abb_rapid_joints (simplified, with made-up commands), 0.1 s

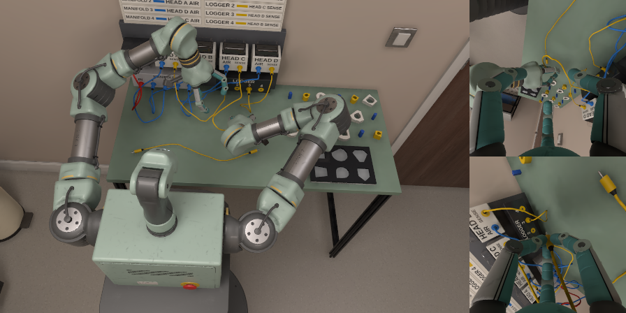R joints 112 36 -126 137 68 -101 19, 523 -194 991, 77 -12 -62, -32 78 -54, 6, tips 0 -10 146, 12 6 147, -10 5 147. L joints 102 7 -67 79 -117 121 88, 477 -78 1163, -4 -33 -94, 63 73 -28, 75, tips 0 45 147, 40 -23 147, -39 -22 147. Torso joints 352. Base. Camera -284 -134 2035, 53 -3 -85, 2 -100 5
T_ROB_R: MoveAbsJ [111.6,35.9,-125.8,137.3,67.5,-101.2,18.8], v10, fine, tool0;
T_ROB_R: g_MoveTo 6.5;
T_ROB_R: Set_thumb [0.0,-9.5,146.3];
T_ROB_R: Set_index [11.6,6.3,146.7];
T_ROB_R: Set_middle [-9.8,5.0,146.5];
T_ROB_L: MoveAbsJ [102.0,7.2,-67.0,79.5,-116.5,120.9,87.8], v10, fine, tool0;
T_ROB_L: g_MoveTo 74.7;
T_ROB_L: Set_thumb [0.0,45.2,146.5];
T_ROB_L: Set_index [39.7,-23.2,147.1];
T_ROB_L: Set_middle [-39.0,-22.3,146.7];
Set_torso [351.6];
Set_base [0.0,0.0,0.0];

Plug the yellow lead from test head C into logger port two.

T_ROB_R: MoveAbsJ [107.3,35.2,-126.6,137.0,60.6,-107.1,13.8], v200, fine, tool0;
T_ROB_R: g_MoveTo 0.0;
T_ROB_R: Set_thumb [0.0,0.7,140.6];
T_ROB_R: Set_index [-3.3,-0.8,138.5];
T_ROB_R: Set_middle [4.3,-2.4,138.6];
T_ROB_L: MoveAbsJ [103.8,8.9,-69.2,81.7,-114.4,121.9,76.6], v100, fine, tool0;
T_ROB_L: Set_thumb [0.0,44.5,146.5];
T_ROB_L: Set_index [40.1,-22.9,147.0];
T_ROB_L: Set_middle [-38.5,-21.9,146.6];
Set_torso [352.4];
Set_base [0.1,0.0,0.0];
